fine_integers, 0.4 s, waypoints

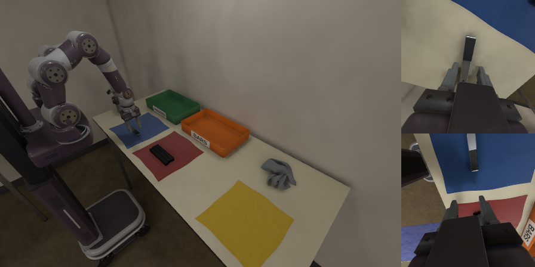R 348 -126 112, 0 0 -100, 100 1 0, 50. L 433 234 37, 0 0 -100, -98 -22 0, 46. Base. Camera 28 -1043 760, 53 58 -62, 72 -69 -3
34781,-12628,11198,22091,22313,-1,5030,43251,23441,3723,24515,-19611,0,4635,0,0,0

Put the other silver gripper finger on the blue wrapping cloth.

34776,-12631,11195,22094,22316,2,5030,43343,23486,1402,24592,-19501,-10,4037,6,19,0
